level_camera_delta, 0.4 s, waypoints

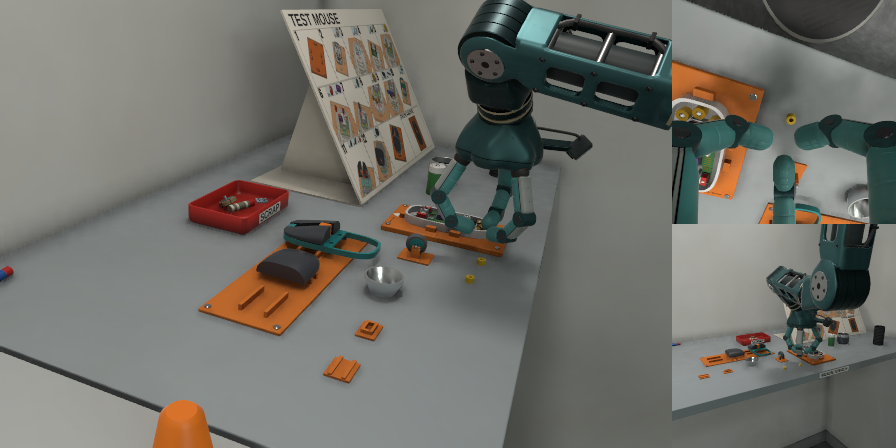R 202 270 668, -1 100 0, -55 0 -83, 21, tips 0 -19 137, 16 9 137, -17 10 137. Base. Camera 307, 3 38 93, 100 -8 0

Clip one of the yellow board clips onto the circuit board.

R501517492500513500501t500500500i499500500m500500500
